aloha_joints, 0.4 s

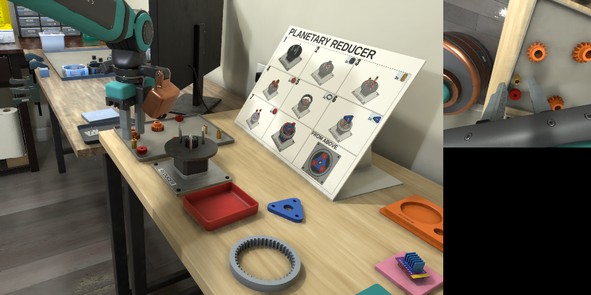R joints -50 -3 115 0 68 102, 406 412 47, 0 0 -100, 79 61 0, 34. Camera 255 -378 394, 39 81 -43, 91 -41 5
[-0.874, -0.058, 2.014, 0.000, 1.187, 1.783, 0.31]

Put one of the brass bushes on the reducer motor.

[-0.875, -0.047, 2.039, 0.000, 1.151, 1.784, 0.31]
